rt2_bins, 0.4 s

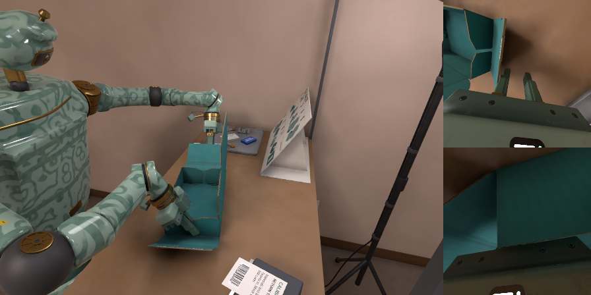R 562 -57 28, 57 2 -82, -3 100 0, 3. L 550 322 73, 3 -46 -89, -3 89 -46, 29. Base. Camera 694 -551 565, -10 88 -47, 99 12 0

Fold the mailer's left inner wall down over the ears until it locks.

0 128 128 128 128 128 128 255 131 85 153 130 113 128 125 128 128 128
